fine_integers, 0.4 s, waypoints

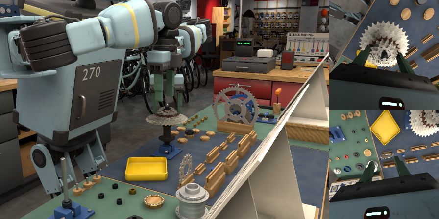R 440 -159 263, 0 0 -100, 0 100 0, 56. L 353 27 163, 0 0 -100, 88 47 0, 75. Camera 833 -931 451, -44 86 -26, 89 45 0
43956,-15902,26276,32,-31383,8,5578,35261,2714,16311,-16226,-26884,-63,7459

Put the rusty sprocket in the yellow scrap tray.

43999,-15901,26249,16,-31415,-101,5578,35265,2711,16737,-16151,-26911,-62,6491
